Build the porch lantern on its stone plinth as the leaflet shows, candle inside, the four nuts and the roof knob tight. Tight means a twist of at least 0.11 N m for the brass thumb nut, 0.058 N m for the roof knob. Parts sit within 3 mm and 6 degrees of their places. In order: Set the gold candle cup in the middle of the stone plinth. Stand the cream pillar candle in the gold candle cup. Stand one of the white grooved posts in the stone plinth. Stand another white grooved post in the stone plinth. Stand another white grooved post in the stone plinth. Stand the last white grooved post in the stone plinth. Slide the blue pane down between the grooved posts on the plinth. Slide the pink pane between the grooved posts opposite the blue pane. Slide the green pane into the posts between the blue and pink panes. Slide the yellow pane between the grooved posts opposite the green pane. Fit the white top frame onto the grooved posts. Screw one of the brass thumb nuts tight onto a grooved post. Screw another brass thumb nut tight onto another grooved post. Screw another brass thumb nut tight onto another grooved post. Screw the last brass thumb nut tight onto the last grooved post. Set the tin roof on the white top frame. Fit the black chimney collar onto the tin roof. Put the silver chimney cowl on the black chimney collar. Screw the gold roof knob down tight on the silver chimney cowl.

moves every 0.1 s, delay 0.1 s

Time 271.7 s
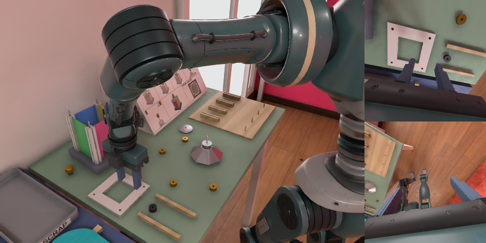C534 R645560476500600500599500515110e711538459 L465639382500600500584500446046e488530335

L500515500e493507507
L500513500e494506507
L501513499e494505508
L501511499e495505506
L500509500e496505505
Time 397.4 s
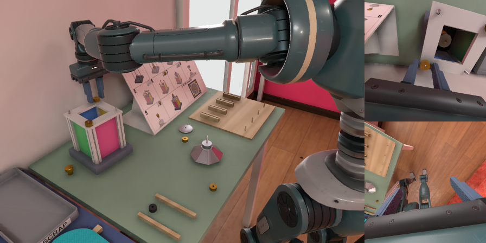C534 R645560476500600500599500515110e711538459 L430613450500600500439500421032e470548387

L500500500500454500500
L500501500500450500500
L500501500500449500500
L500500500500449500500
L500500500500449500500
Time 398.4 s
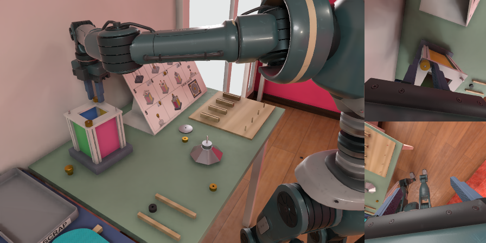C534 R646560476500600500599500515110e711538459 L430613449500600500592500460032e470548387

L500500501500449500500
L500499501500449500500
L500500500500449500500
L500500500500449500500
L500500500500450500500
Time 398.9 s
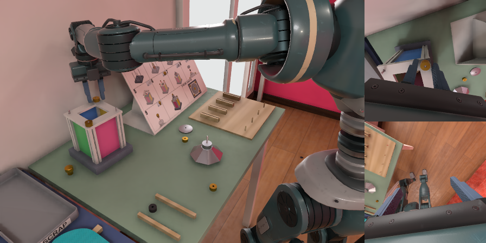C534 R646560476500600500599500515110e711538459 L430613450501600500584499555032e470547387

L500500500499449500500
L500500500499449500500
L500500500500449500500
L500500500500449500500
L500500500500448500500
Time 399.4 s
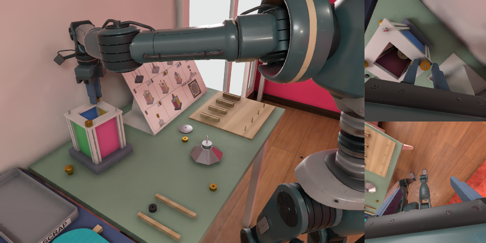C534 R646560476500600500599500515110e711538459 L430613450501600500502500600032e470548387

L500500500500449500500
L500500500499449500500
L500500500499449500500
L500500500500449500500
L500500500500451500500
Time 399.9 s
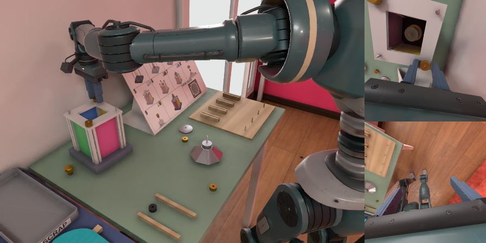C534 R646560476500600500599500515110e711538459 L430613450500600500418500557032e470548387

L500500500500459500500
L500500500500471500500
L500500500500485500500
hold
hold
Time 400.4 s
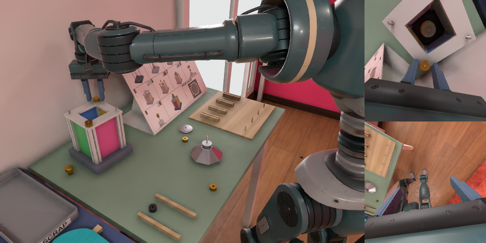C534 R646560476500600500599500515110e711538459 L430613450500600500400500495032e470548387

L500500500500500500480
hold
hold
hold
hold
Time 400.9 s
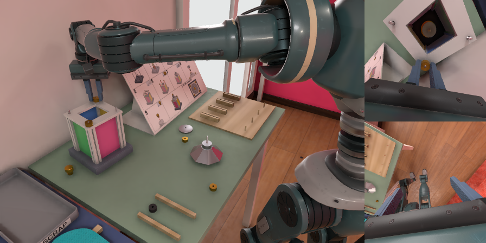C534 R646560476500600500599500515110e711538459 L430613450500600500400500495020e470548387

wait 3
L499500500500508500500
L500500500500517500500
L500500500500527500500
L500500500500534500500
L500500500500537500500
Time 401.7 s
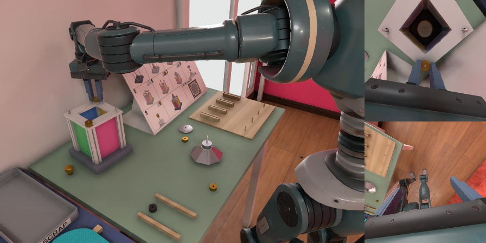C534 R645560476500600500599500515110e711538459 L430613450500600500402500519020e470548387

L500500500500538500500
L500500500500538500500
L500500500500537500500
L500500500500537500500
L500500500500538500500
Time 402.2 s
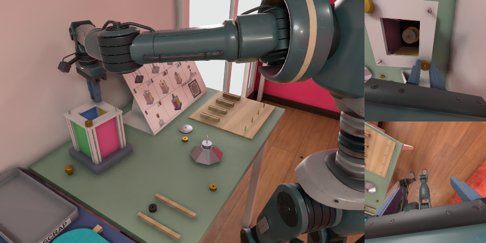C534 R646560476500600500599500515110e711538459 L430613450500600500439500579020e470548387

L500500500500538500500
L500500500500537500500
L500500500500537500500
L500500500500537500500
L500500500500538499500
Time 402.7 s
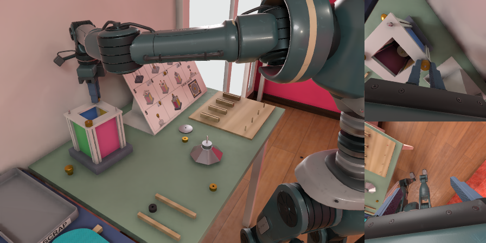C534 R646560476500600500599500515110e711538459 L430613450500600500506500600020e470548387

L500500500500538499500
L500500500500537500500
L500499500501537500500
L500499500501537500500
L500500500500537500500
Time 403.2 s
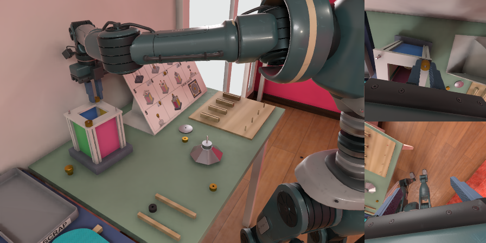C534 R645560476500600500599500515110e711538459 L430613450501600500571500570020e470549387

L500500500500537500500
L500499500500537500500
L500499500500538500500
L500499500500538500500
L500499500500538500500
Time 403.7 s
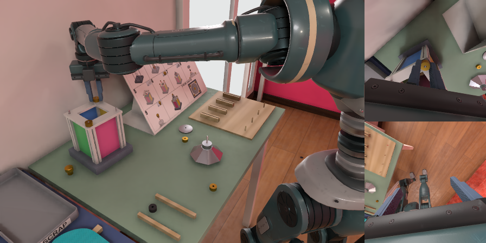C534 R645560476500600500599500515110e711538459 L430613450500600499600500507020e470549387

L500499500501536500500
L500499500501530500500
L500499500500522500500
L500499500500512500500
hold
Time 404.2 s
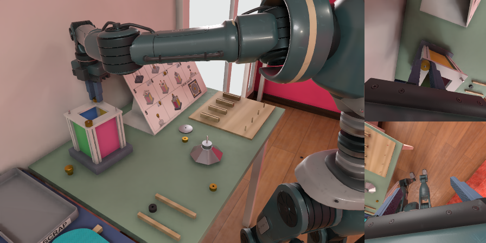C534 R645560476500600500599500515110e711538459 L430613450500600500586500450020e470549387

hold
L500499500500510500500
L500499500500520500500
L500499499500523500500
L500499499500524500500
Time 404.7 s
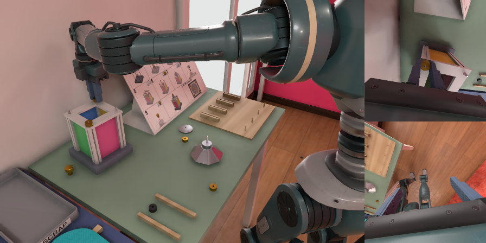C534 R645560476500600500599500515110e711538459 L430613450500600500577500436020e470549387

L500499500500524500500
L501500500500522500500
L501500500500513500500
hold
hold
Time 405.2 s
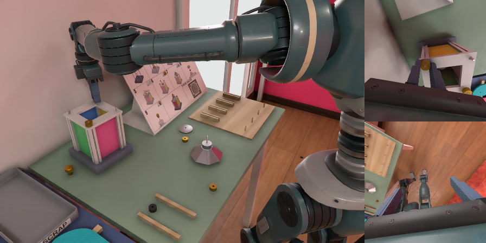C534 R645560476500600500599500515110e711538459 L430613450500600500547500412021e470549387

hold
hold
L500500499500501500515
hold
hold
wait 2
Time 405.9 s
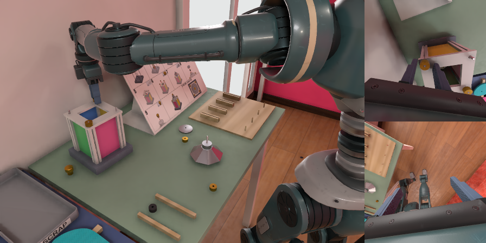C534 R646560476500600500599500515110e711538459 L430613449500600500546500411036e470548386

hold
hold
hold
L500501501
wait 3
Re498504501 L500497500e500506499
L500494500500499500500e500505498
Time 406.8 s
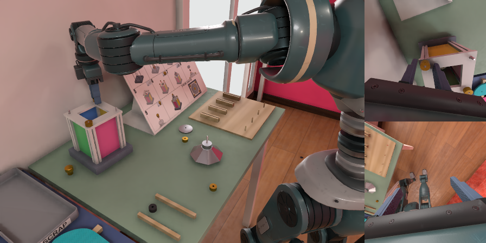C534 R646560476500600500599500515110e711538459 L430613450500600500546500411036e470549387

L500491499499498500500
L501489499500497500500
L502491500500496500500
L503493500500495500500
L508495499500493500500
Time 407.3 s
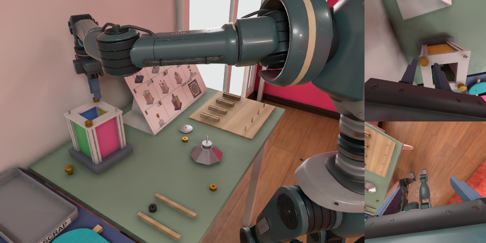C534 R646560476500600500599500515110e711538459 L431608449500600500551500414036e470549386

L514496497500491500500
L521497496500488499500
L526498496500485499500
L531498496500483500500
L534497495500482500500
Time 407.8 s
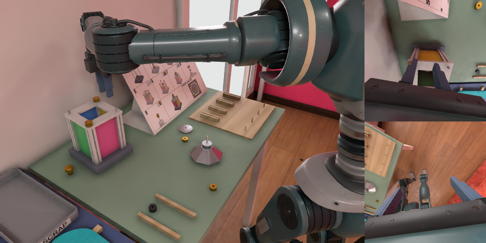C534 R645560476500600500599500515110e711538459 L441606448500600500569500428036e470545380

L536498495500482500500
L535500496500482499500
L534502497500482499500
L532503499500483499500
L532505500500484500500
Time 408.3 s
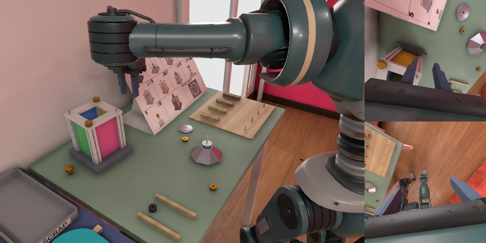C534 R646560476500600500599500515110e711538459 L461606446500600500589500455036e470539372

L534509502500484500500
L534514502499484499500
L534518503500484499500
L533520504500484500500
L532521504500485500500
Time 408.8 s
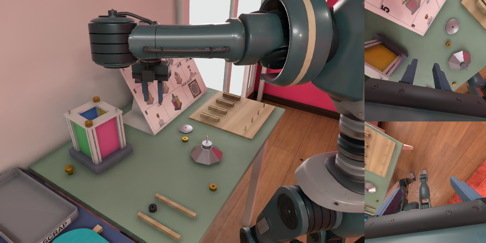C534 R645560476500600500599500515110e711538459 L479613447500600500599500485036e470540374

L529522504500486500500
L525521503500487500500
L521521502500489499500
L517519503500491499500
L514519503500491500500
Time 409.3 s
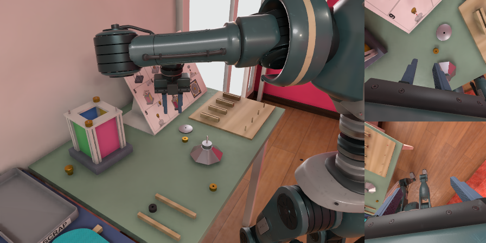C534 R646560476500600500599500515110e711538459 L493625449501600500600499509036e470548380

L512519503500492500504
L511519503500493500500
L511519502500493500500
L510519501500494500500e501508509
L508520501500495500500
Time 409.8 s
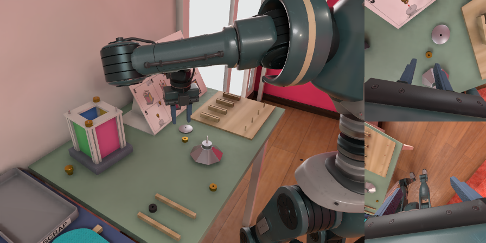C534 R646560476500600500599500515110e711538459 L500636450501600499597499524040e470555385

L506520501501495500500
L505520499500496500500
L503515500
L501510500500499500500
L500505500
